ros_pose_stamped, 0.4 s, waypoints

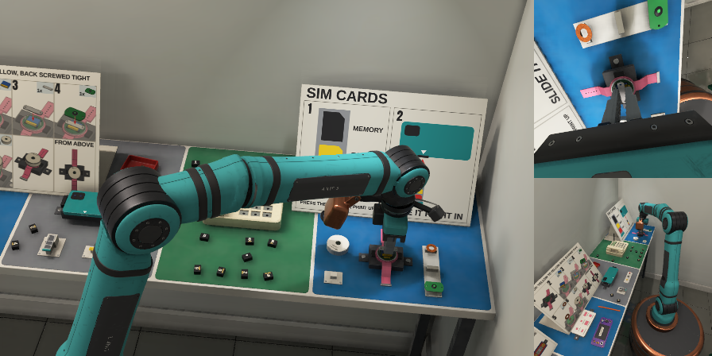R 653 -420 50, 0 -1 -100, -91 -40 0, 10. Camera -457 -722 1312, 63 35 -69, 50 -86 2
pose: {position: {x: 0.6533, y: -0.4202, z: 0.0502}, orientation: {x: 0.838, y: -0.545, z: 0.002, w: 0.003}}
gripper: {position: 0.0100}

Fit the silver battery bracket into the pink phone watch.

pose: {position: {x: 0.6527, y: -0.4191, z: 0.0455}, orientation: {x: 0.838, y: -0.545, z: 0.002, w: 0.002}}
gripper: {position: 0.0075}
